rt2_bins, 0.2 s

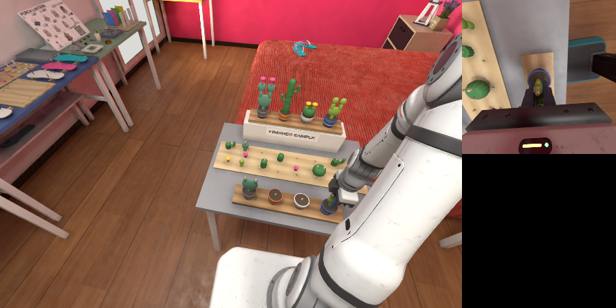R 386 -145 87, 0 0 -100, -100 6 0, 14. Base. Camera -1 162 752, 63 10 -77, 16 -99 0

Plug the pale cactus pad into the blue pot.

0 128 128 126 128 128 128 237 128 128 128
